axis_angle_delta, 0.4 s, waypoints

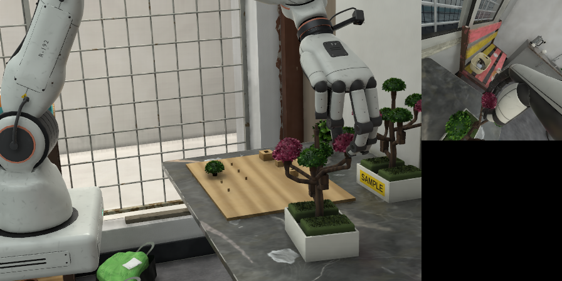R 659 -171 238, 1 2 -100, 18 -98 -1, 46, tips 21 30 177, 34 96 178, 9 97 178, -14 61 79, -31 59 72. Base. Camera 289 -1169 544, 11 96 -27, 99 -13 -6

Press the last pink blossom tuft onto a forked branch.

position: 0.0 0.0 -0.6; rotation: -0.62 -0.78 0.12 0.3; gripper: 3.1; thumb: 0.2 1.5 -0.3; index: -0.1 -0.6 -0.2; middle: 0.0 -0.7 -0.3; ring: -0.1 0.0 0.0; little: 0.1 -0.1 0.0
base: 0.0 0.0 0.0
